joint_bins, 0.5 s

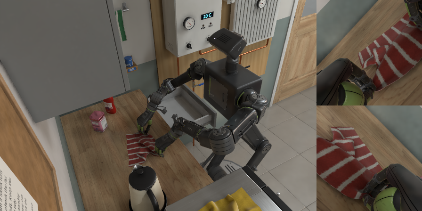R joints 35 40 -39 117 32 -82 38, 488 -172 934, 3 1 -100, 98 19 4, 0, tips 17 46 121, 20 59 125, 4 56 123, -12 54 122, -27 56 109. L joints 97 26 -115 115 41 -63 93, 476 29 947, 8 -1 -100, -96 25 -8, 0, tips 14 -49 120, 20 -55 125, 4 -51 124, -13 -48 122, -28 -51 109. Torso joints 461. Base. Camera 798 878 2002, -28 -73 -62, -90 43 -9

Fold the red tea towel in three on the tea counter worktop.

138 130 134 134 138 121 124 0 128 128 128 128 128 128 128 128 128 128 127 128 128 128 128 138 130 130 128 132 127 129 0 128 128 128 128 128 128 128 128 128 128 128 128 128 128 128 130 128 128 128
